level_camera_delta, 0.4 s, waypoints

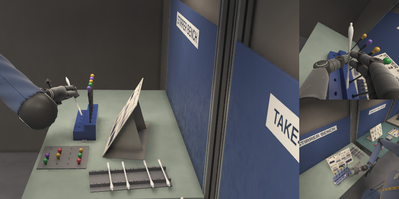R -371 658 1846, 40 27 88, 81 -55 -20, 0, tips 0 -12 176, 15 10 178, -15 11 178. Base. Camera 866, 1 34 94, 100 -3 0

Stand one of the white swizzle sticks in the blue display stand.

R508510601548511543501t500516492i500487494m500488495 B500500500
